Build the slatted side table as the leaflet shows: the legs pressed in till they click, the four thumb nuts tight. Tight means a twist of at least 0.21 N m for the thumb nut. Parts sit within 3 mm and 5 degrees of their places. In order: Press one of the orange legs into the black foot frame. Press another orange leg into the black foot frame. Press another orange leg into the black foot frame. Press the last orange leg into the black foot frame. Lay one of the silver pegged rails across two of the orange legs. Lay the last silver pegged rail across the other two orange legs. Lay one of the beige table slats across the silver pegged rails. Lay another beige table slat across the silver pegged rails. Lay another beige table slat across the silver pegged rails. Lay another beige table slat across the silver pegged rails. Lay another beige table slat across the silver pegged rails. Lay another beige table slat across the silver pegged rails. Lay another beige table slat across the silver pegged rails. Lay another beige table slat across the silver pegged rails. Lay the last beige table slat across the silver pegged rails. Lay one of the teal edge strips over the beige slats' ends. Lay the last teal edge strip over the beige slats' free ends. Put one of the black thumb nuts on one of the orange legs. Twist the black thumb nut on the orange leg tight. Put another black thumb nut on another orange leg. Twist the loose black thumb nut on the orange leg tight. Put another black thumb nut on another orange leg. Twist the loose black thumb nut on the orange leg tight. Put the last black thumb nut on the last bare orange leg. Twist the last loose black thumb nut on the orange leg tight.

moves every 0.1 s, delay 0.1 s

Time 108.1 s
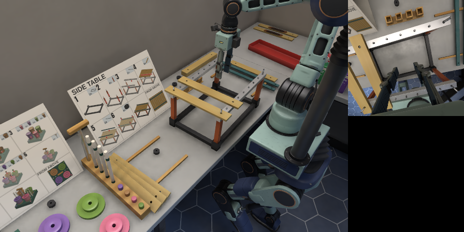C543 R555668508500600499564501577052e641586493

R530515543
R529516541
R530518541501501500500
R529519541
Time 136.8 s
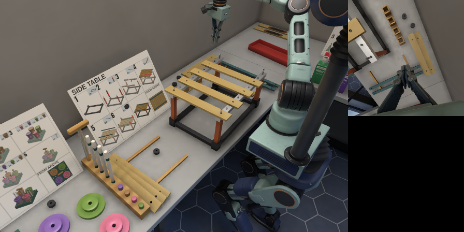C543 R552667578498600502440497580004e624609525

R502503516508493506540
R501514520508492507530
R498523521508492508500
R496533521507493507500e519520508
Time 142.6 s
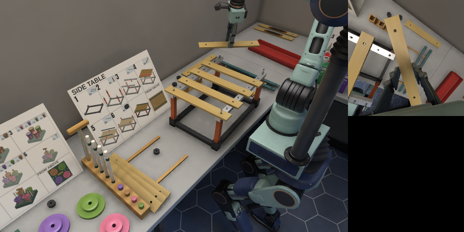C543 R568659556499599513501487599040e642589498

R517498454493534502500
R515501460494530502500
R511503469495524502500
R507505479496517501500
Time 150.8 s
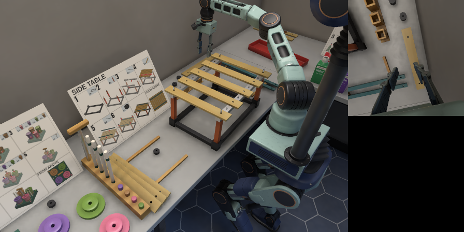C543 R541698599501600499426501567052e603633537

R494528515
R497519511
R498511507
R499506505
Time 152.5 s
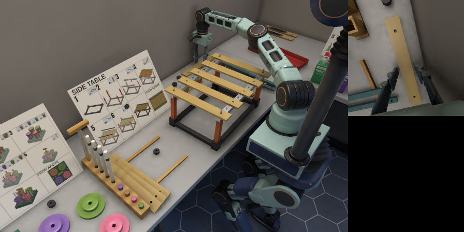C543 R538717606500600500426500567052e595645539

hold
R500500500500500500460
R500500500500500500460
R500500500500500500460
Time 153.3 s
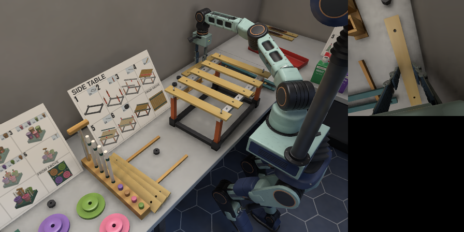C543 R538717606500600500426500567040e595645539

hold
R500500500
hold
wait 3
R501493499
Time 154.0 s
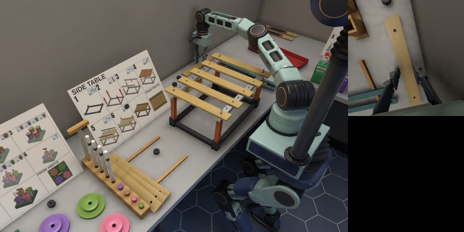C543 R538717606500600500426500567040e595645539

R502486496
R504476491
R507468485
R509460481e525473495
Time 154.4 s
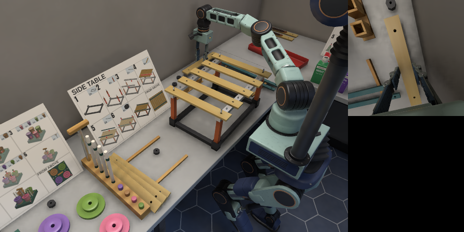C543 R539710604500600500426500567040e598641539

R511456478e525473494
R511454477e522472491
R511452476e519470488
R511453475e517471487
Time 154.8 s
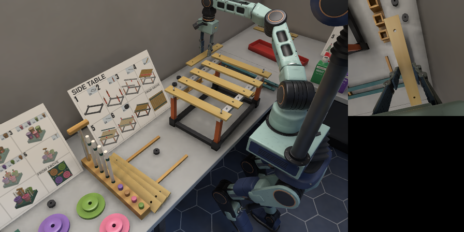C543 R544688593500600501426499567040e611624534

R511455474499502500500e516472486
R512458471499506500500e518473484
R514461467499511500500e521472481
R515465462499517499500e523470477
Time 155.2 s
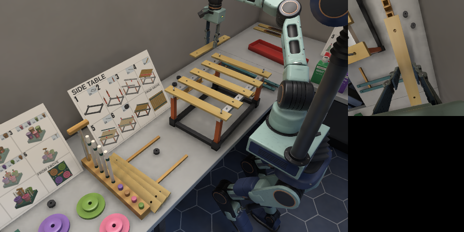C543 R550670580500600501432499573040e620612527

R516470458499522500500e524469474
R516476455499526500500e525469470
R516481453498529500500
R516485451498532500500
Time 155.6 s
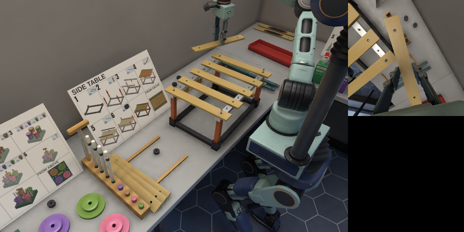C543 R557659561500600501464499593040e631598514

R517489449498535500500
R517492449499537500500e516470449
R516495450499538500500
R516500450498539501500
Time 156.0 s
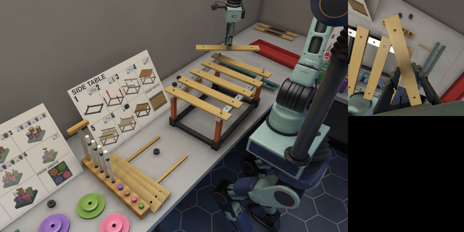C543 R563656542500600501510499599040e637587497

R515505453498537501500
R512513462499530500500
R508519472499522500500
R504517485499512500500
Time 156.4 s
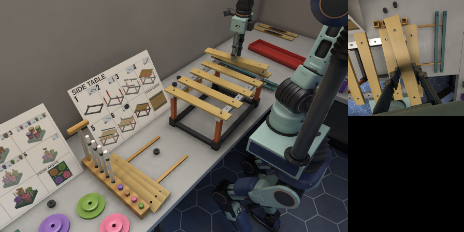C543 R569660524499600501556499583040e642579475

R502513494499506500500
R501509498
R500506500
hold
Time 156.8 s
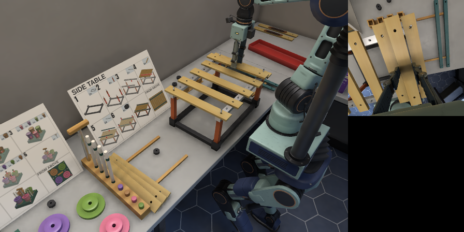C543 R570665521500600500563500577040e642579473

R500500500
hold
R500500500
hold
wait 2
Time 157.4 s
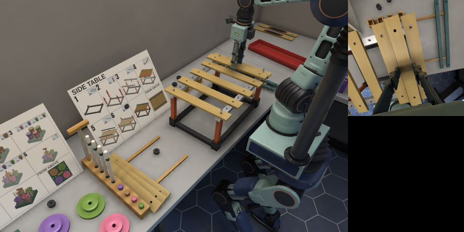C543 R570666521500600500563500578040e642579473

R500501500
R500503500
R500505500
R500505500
R500505500
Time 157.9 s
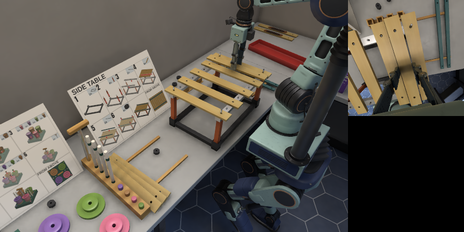C543 R570667521500600500563500578040e642579473

R500504500
R500503500
hold
hold
hold
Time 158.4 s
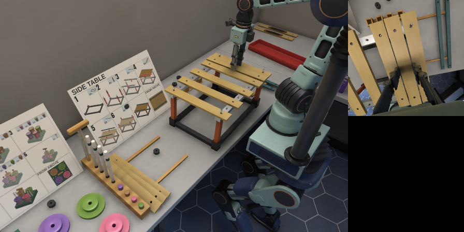C543 R570669521499600500563500578040e642579474

R500501500500500500514
R500501500500500500509
hold
hold
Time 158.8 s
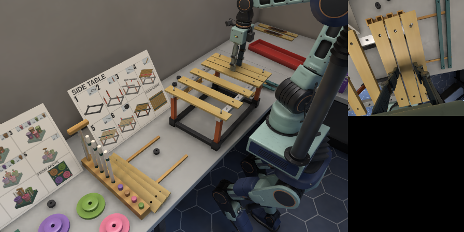C543 R570669521499600500563500578049e642579474

R500497500
R499490499
R495486494
R487487485
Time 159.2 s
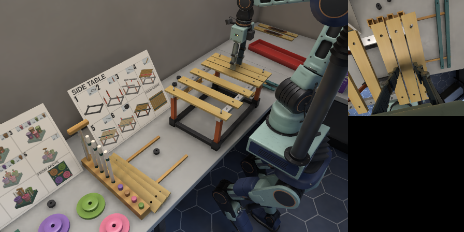C543 R570666521499600500563500578049e642579474

R486491483e501501503
R492496491e509508516
Re516514527
R500500501e518518531
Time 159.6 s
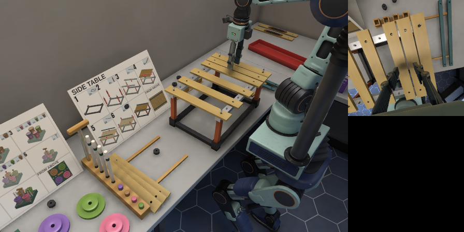C543 R565663516500600500563500578049e644580476

Re516520532
R500500500500500500500e514522533
Re512524534
Re510526534
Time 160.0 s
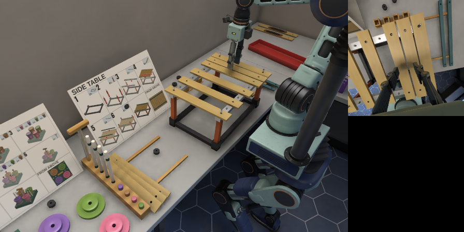C543 R565663516499600500563500578049e650589490

Re507528534
R497499497500500500460e502526533
R485499483500500500460e489509520
R472499467500500500460e476489505
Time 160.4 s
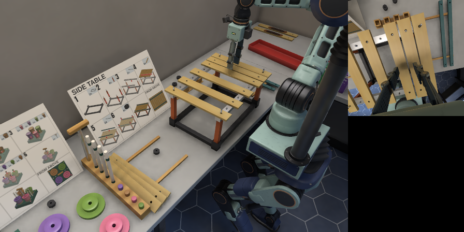C543 R564663514499600500563501577044e653600505

R465500459500501500461e468480497
R465500458e465479495
R465500459e464480493
R465500458e462480490
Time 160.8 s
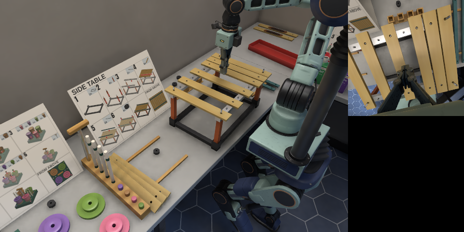C543 R548662495500600501564500577000e636591504

R465501458e461481486
R465501458e461482483
R464502458e460483480
R464503458e460484476
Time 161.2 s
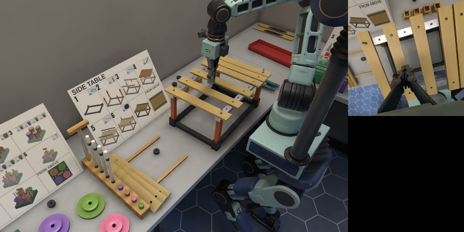C543 R535663479500600501564500577000e623585499

R464504459e460486473
R464505460499501501500e461489473
R465506460e461494477
R465507460e460500484
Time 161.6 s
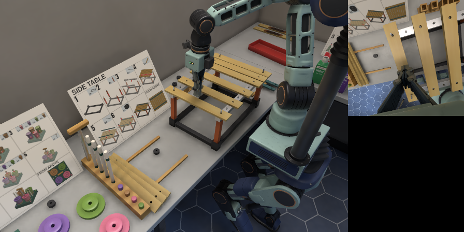C543 R518665458500600500565500576000e600578484

R466508461e458506492
R465510461e455511495
R465511462500501501500e455512491
R465512461e455515489
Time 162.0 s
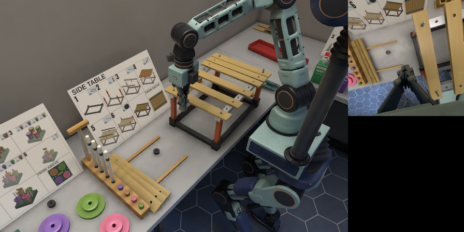C543 R505669443500600500565499576000e585581482

R464514460e454519489
R464516460499500502500e454522487
R465516461e457523483
R465516461e459525478
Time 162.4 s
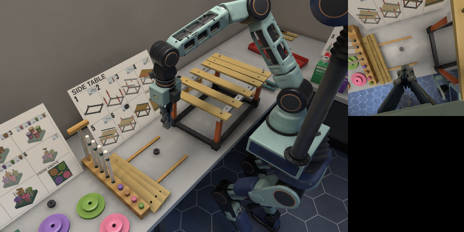C543 R490675426500600501565499576000e564589476

R464517460499501501500e460528474
R465518461e464529471
R465520462e466531468
R466524463e469534466
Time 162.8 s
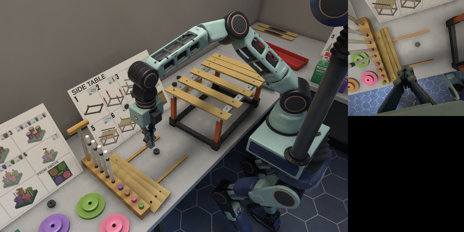C543 R474683406501600500566499575000e542605461

R469529466500501502500e473535467
R472535470
R478537478
R485537486
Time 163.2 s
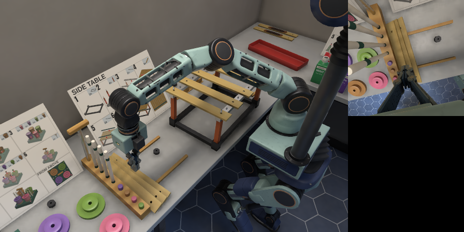C543 R464696394500600501567499575000e534617449

R491528493
R496520497
R498512500
R499507501
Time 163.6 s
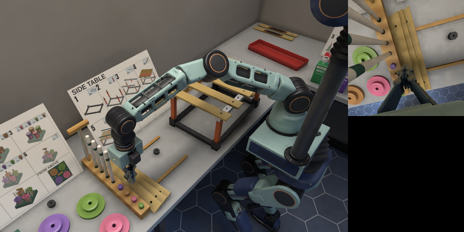C543 R461707391499600500567500575000e530625444

R499503501
hold
hold
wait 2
R500506500500500499500
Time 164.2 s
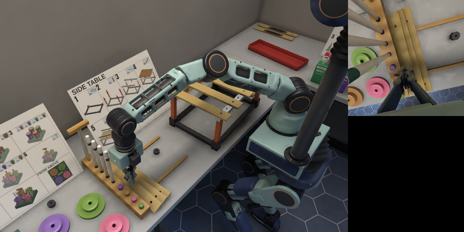C543 R460708391499600500567501575000e530626445

R500512501500501499500
R500513501
R500509501
R500506500
